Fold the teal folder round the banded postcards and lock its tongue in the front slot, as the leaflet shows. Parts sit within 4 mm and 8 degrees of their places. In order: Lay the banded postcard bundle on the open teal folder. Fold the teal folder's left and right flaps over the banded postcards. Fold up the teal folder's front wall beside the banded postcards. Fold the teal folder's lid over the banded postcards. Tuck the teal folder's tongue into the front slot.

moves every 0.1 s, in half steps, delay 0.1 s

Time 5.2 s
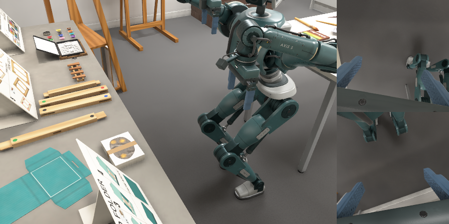C536 R544619564500600500526500403110e520598625 L557633451497600505472494596110e628603462

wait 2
L497500500500500503500
L493502499500500506500
L487504499500500508500
L482506499500500511500e506504500
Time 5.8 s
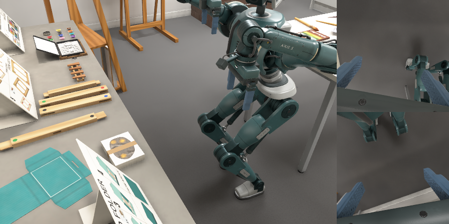C536 R544619564500600500526500403110e520598625 L556633451495600505472494596110e628604462

L477508497502500516500e508504500
L473508499502502518500e510510499
L469506497502502524500e510516496
L463506497502500527500e511518494
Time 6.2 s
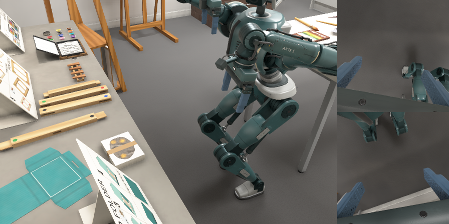C536 R544620564500600501526500403110e520598625 L551635451483598506474489596110e630605462

L456504499502500530500e511518494
L451502502502502533500e511520494
L446498503502502535500e511524494
L443492503503502540500e511526494
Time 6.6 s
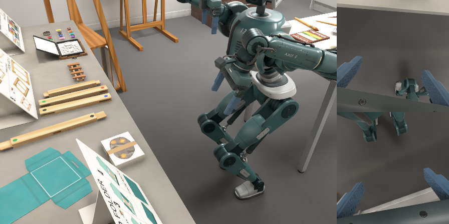C536 R544619564500600500526500403110e520598625 L542635450461592507478483596110e632609461

L441486506503502542500e510528493
L438478509503504545500e508530491
L435472515505504547500e506532491
L435464517506504551500e504534493
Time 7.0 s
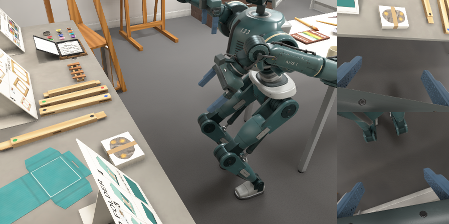C536 R544619564500600500526500403110e520598625 L529632452434575511487475596110e634615459

L437454522506504554500e501536493
L439444524506504554500e499536493
L442436530506504557500e494534492
L448428533506504559500e491536492
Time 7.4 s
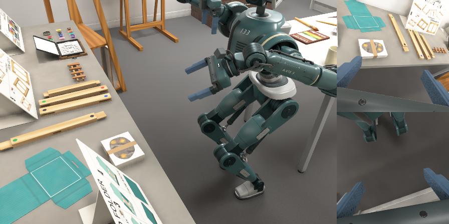C536 R544620564500600501526501403110e520598625 L516622457411544515501468595110e634622458

L452428534503504559500e484536490
L454444533495502557500e476540490
L459452530482500552500
L469456526468500550500
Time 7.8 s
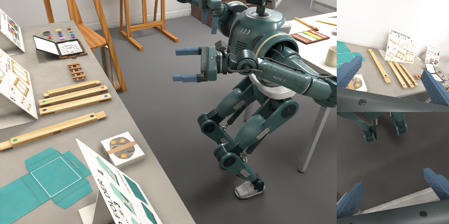C536 R544620564500600501526500403110e520598625 L506609464402503517516474595110e631630456

L482444527454500553500
L490442538448500556500e472528495
L499442555445504556500e469522497
L508446575442508556500e466518495
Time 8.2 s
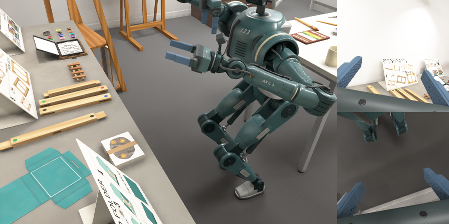C536 R544619564500600501526500403110e520598625 L503597471407472522519515597110e624638454

L516452589440510556500e463520497
L526458602437512558500e460518497
L540462610431512564500e460512500
L553468611424510574500e460504500
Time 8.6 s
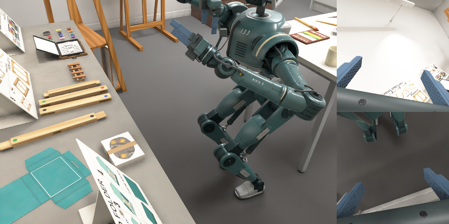C536 R544620564500600501526501403110e520598625 L507587492426452548509563577110e616642454

L563482613419508580500e460496500
L564504614419510580500e460492500
L563528607419512577500e460488503
L560552599419516574500e463484503
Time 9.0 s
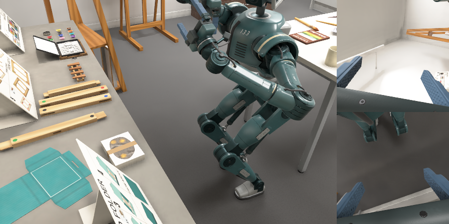C536 R543620564500600501526501403110e520599625 L520586516459458581466589530110e608641454

L552574584420520570500e463480503
L542588566421522566500e462476505
L533596546423524561500e466476506
L527602527423526556500e470472507
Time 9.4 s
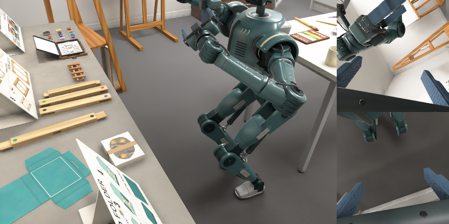C536 R543619564500600501526500403110e520598625 L530602533485498599425566489110e600637455

L518602507425526550500e473468507
L510596487427526543500e475468509
L501588470430526537500e473466510
L495578456430526532500e476466510
